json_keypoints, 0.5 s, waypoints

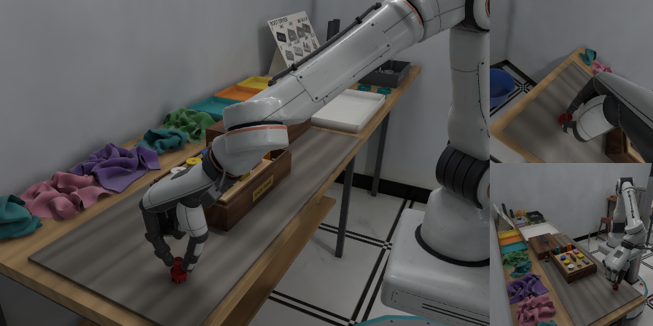R 510 410 56, 0 0 -100, 100 4 0, 4, tips 21 47 177, 22 83 178, 9 63 95, -13 58 84, -30 57 76. Camera 150 904 536, 38 -81 -44, -90 -43 1
{"arm": {"points": [510.5, 410.5, 175.5, 498.2, 409.7, 55.5, 522.5, 410.7, 55.5], "thumb": [21.2, 47.2, 176.5], "index": [22.3, 83.0, 178.1], "middle": [9.4, 62.6, 94.7], "ring": [-13.5, 57.9, 83.8], "little": [-30.0, 56.9, 75.8]}}

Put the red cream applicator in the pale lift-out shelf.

{"arm": {"points": [510.4, 410.5, 228.2, 500.1, 409.8, 108.2, 520.4, 410.6, 108.2], "thumb": [21.5, 54.7, 174.7], "index": [23.3, 76.3, 176.2], "middle": [9.5, 63.7, 91.5], "ring": [-14.1, 60.5, 81.5], "little": [-30.4, 58.7, 73.8]}}
